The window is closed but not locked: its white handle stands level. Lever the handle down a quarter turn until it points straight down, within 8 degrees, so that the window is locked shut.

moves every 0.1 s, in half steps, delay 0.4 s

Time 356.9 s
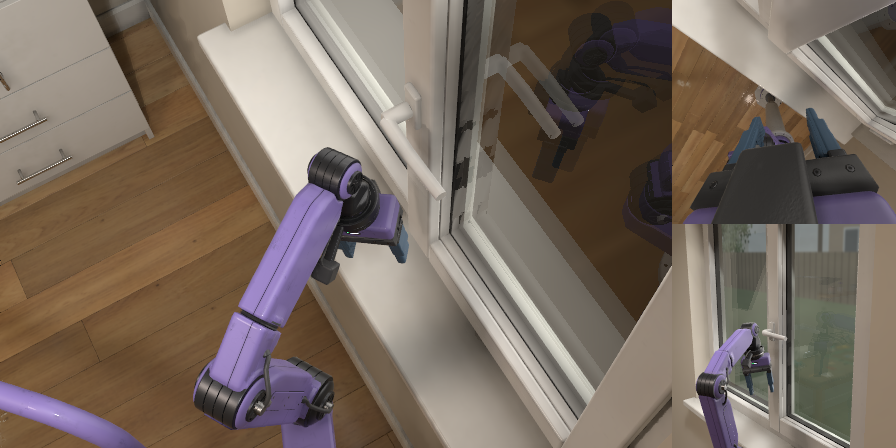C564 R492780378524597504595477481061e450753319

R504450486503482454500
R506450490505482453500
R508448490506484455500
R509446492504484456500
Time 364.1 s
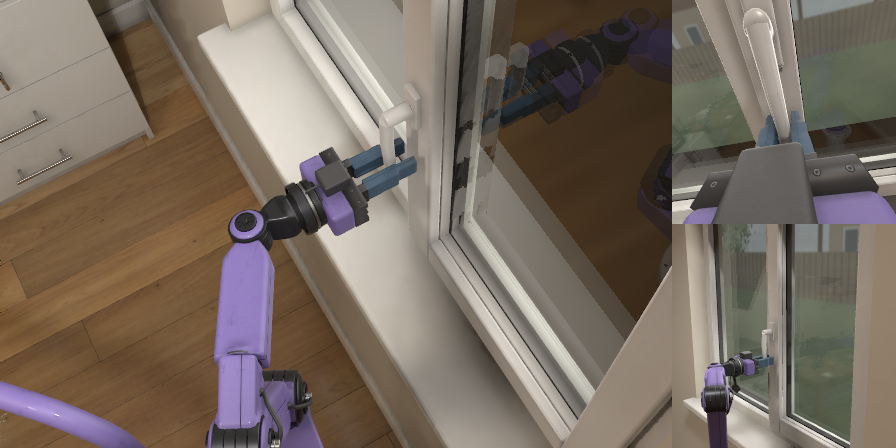C564 R504760403588500548548500412021e454756308

R428500461
R431500462
R432500463e518504483
R445500470e526502494
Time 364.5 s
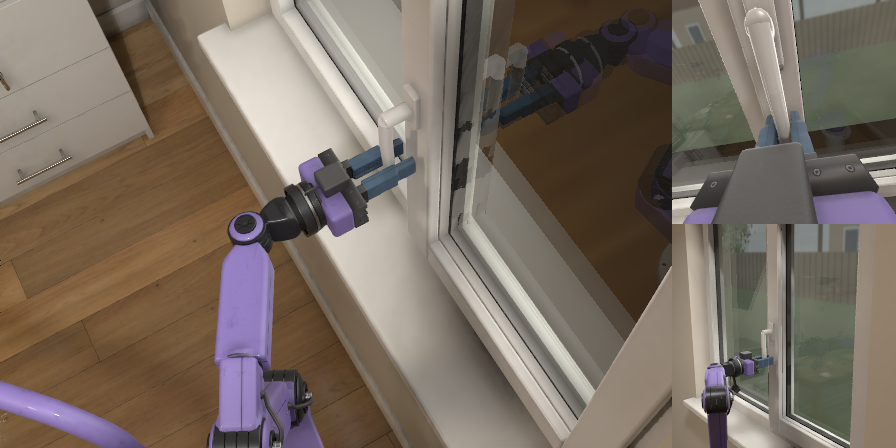C564 R503760402588500548548500412030e454756307

R463500480e525502504
R482500490e516500504
R495500496
hold
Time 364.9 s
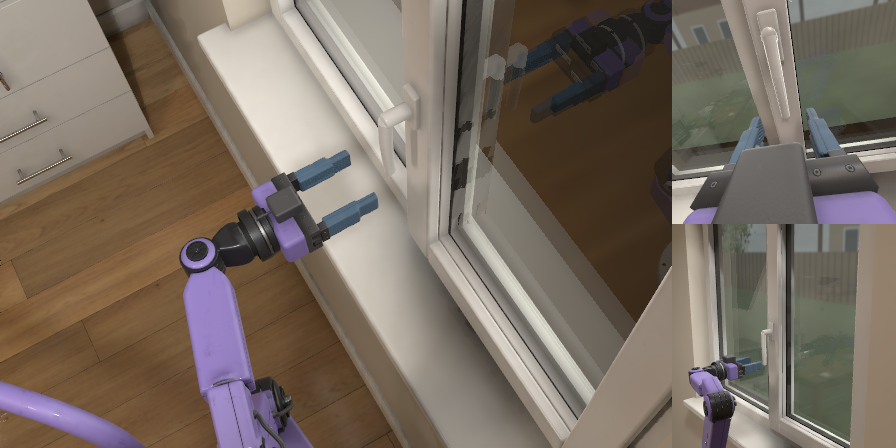C564 R485760393587500548548500413061e458758301

hold
hold
hold
hold
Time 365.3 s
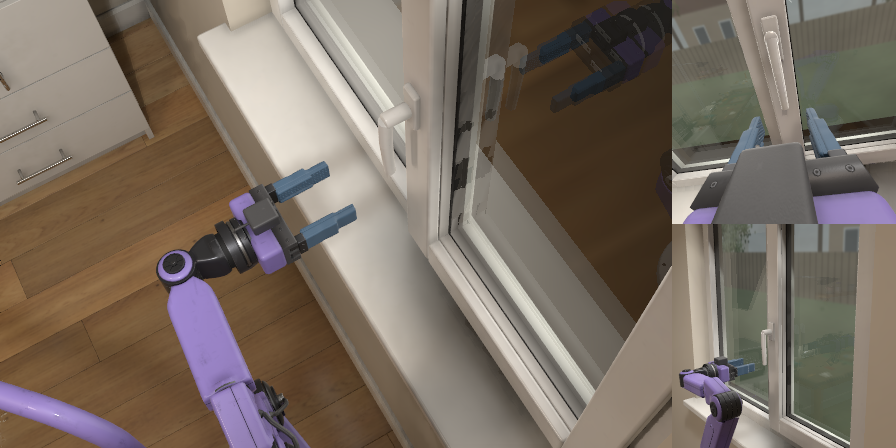C564 R482760391588500548548500412061e461758302

hold
hold
hold
hold
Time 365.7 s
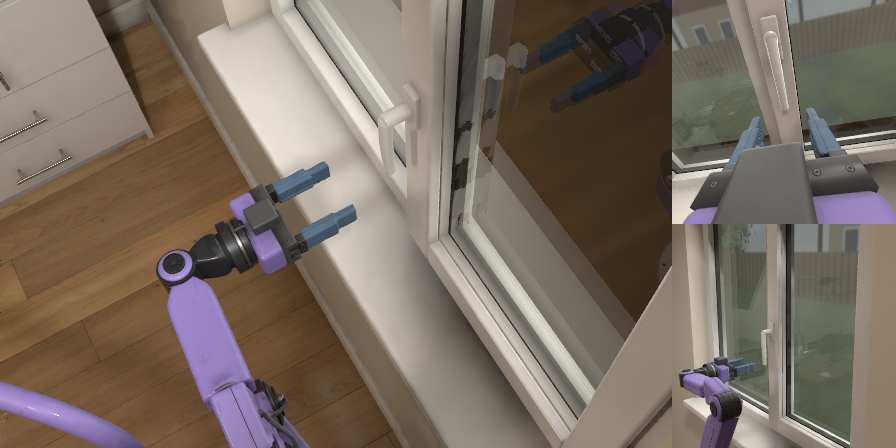C564 R482760391588500548548500412061e460758302

hold
hold
hold
hold
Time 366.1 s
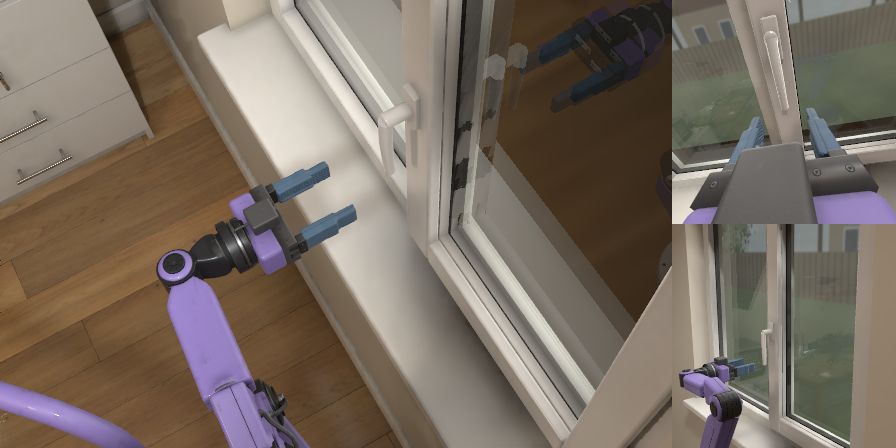C564 R482760391588500548548500412061e460758302

done
